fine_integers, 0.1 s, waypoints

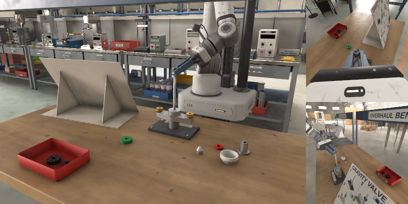R 453 21 240, 48 -66 -57, -81 -58 0, 18. Base. Camera 1275 421 420, -81 -50 -31, -52 85 -1
45313,2054,24001,21956,-11272,11445,1821,0,0,0

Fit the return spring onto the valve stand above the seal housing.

45320,2058,23492,22082,-11271,11302,1267,19,3,-3
